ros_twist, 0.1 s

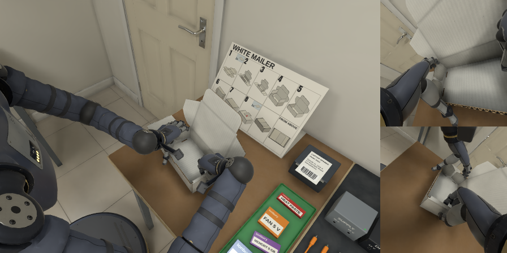R 520 -170 847, 0 3 -100, 3 100 3, 3, tips 15 36 123, 17 60 123, 7 46 60, -9 42 57, -22 40 51. L 503 0 852, 17 8 -98, -87 -46 -19, 96, tips 15 33 110, 21 -126 110, 3 -125 111, -13 -126 108, -30 -122 87. Base. Camera 244 -478 1569, 37 55 -75, 83 -55 1

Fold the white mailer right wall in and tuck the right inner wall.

right_twist: {linear: {x: 0.002, y: 0.001, z: 0.056}, angular: {x: 0.00, y: 0.00, z: 0.00}}
right_gripper: {position: 0.022}
right_thumb: {thumb_x: -0.001, thumb_y: -0.100, thumb_z: 0.008}
right_index: {index_x: -0.006, index_y: 0.104, index_z: 0.013}
right_middle: {middle_x: 0.000, middle_y: -0.007, middle_z: 0.046}
right_ring: {ring_x: 0.000, ring_y: 0.000, ring_z: 0.015}
right_little: {little_x: 0.001, little_y: -0.005, little_z: 0.021}
left_twist: {linear: {x: 0.000, y: 0.000, z: 0.000}, angular: {x: 0.00, y: 0.00, z: 0.00}}
left_gripper: {position: 0.096}
left_thumb: {thumb_x: 0.000, thumb_y: 0.000, thumb_z: 0.000}
left_index: {index_x: 0.000, index_y: 0.000, index_z: 0.000}
left_middle: {middle_x: 0.000, middle_y: 0.000, middle_z: 0.000}
left_ring: {ring_x: 0.000, ring_y: 0.000, ring_z: 0.000}
left_little: {little_x: 0.000, little_y: 0.000, little_z: 0.000}
cmd_vel: {linear: {x: 0.000, y: 0.000}, angular: {z: 0.00}}
